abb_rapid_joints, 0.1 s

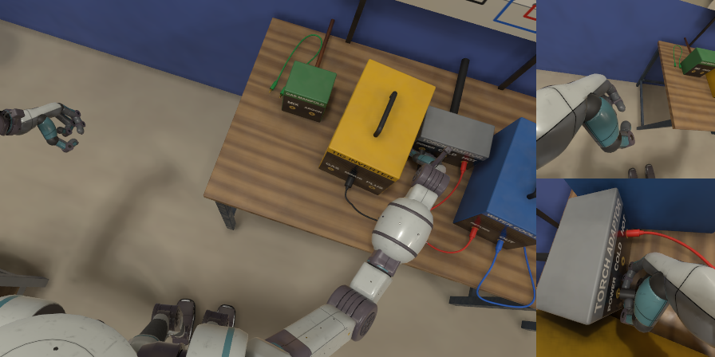R joints 30 36 12 66 27 -65 100, 736 -725 42, 71 33 -62, -13 -81 -58, 6, tips 19 39 130, 35 76 136, 9 56 78. L joints 23 53 0 116 77 -88 50, 539 320 272, -28 -61 -74, -91 -7 40, 13, tips 24 -35 133, 26 -82 135, 9 -55 93. Torso joints 559. Base. Camera 196 -239 1381, 27 1 -96, 14 -99 3
T_ROB_R: MoveAbsJ [30.4,36.3,12.4,65.8,27.2,-64.8,99.8], vmax, fine, tool0;
T_ROB_R: g_MoveTo 6.3;
T_ROB_R: Set_thumb [19.2,39.1,130.2];
T_ROB_R: Set_index [34.8,76.0,136.0];
T_ROB_R: Set_middle [8.7,55.7,77.7];
T_ROB_L: MoveAbsJ [22.6,53.0,-0.2,116.2,77.4,-88.4,50.4], vmax, fine, tool0;
T_ROB_L: g_MoveTo 13.1;
T_ROB_L: Set_thumb [24.4,-34.7,133.5];
T_ROB_L: Set_index [25.9,-81.7,135.4];
T_ROB_L: Set_middle [8.8,-54.6,93.0];
Set_torso [559.5];
Set_base [0.0,0.0,0.0];

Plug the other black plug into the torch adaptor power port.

T_ROB_R: MoveAbsJ [31.4,36.3,11.7,64.8,27.4,-64.5,98.9], vmax, fine, tool0;
T_ROB_R: g_MoveTo 0.0;
T_ROB_R: Set_thumb [26.3,57.6,123.6];
T_ROB_R: Set_index [30.7,56.4,124.7];
T_ROB_R: Set_middle [8.7,55.4,78.0];
T_ROB_L: MoveAbsJ [22.8,52.8,-0.6,115.8,77.3,-88.4,50.2], vmax, fine, tool0;
